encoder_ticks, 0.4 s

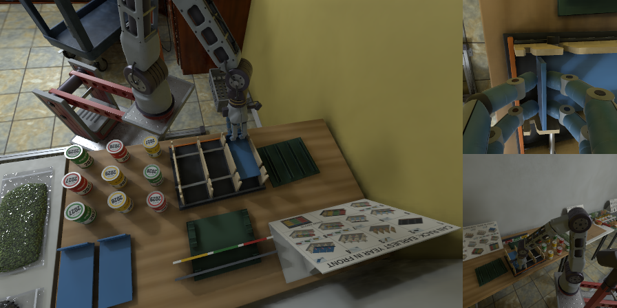R joints 5 6 130 -16 35 61, 731 -76 875, 16 -17 -97, 58 -78 23, 6, tips 18 -10 145, 18 12 146, -18 12 146, -18 -9 146. Torso joints 261. Base. Camera 791 -529 1561, -6 47 -88, 93 34 12
2104,2114,3526,1867,2448,2739,6,18,-10,145,18,12,146,-18,12,146,-18,-9,146,261,0,0,2048

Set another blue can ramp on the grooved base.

2218,2048,3489,1943,2548,2558,15,18,-15,146,18,16,146,-18,16,146,-18,-15,146,261,0,0,2048
